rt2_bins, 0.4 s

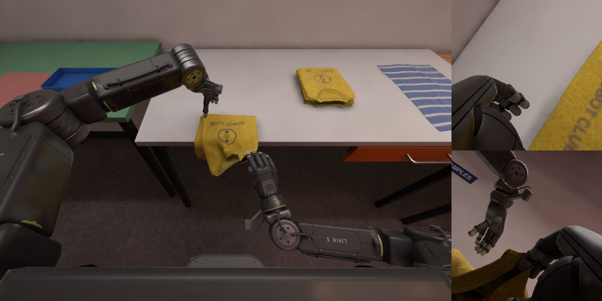R 399 -72 860, 87 26 -41, 40 11 91, 32, tips 13 17 104, 18 61 105, 3 62 105, -11 62 102, -23 64 92. L 596 53 903, -9 4 -99, -94 33 10, 70, tips 13 2 105, 18 -80 106, 3 -81 105, -11 -81 102, -23 -80 90. Base. Head 0 54. Camera 126 0 1309, 58 0 -81, 0 -100 0

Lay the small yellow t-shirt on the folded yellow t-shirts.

0 128 128 128 128 128 128 155 128 128 128 128 128 128 128 128 128 128 128 128 128 128 128 136 132 111 128 128 128 67 128 125 128 128 133 128 128 133 128 128 132 128 128 131 129 128 128 128 128 128
